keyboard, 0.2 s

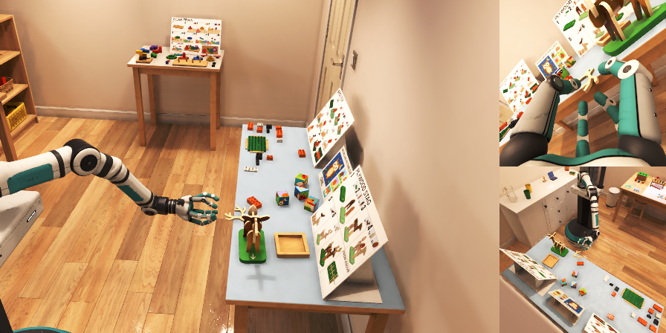R -93 1019 1317, 100 1 -7, -1 100 6, 34, tips 0 -19 147, 48 -16 147, 17 23 147, -17 23 146, -48 -16 147. Base. Camera 1048, 3 52 85, 100 -5 0

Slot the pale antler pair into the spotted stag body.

> d2 f10 w4 k3 q1
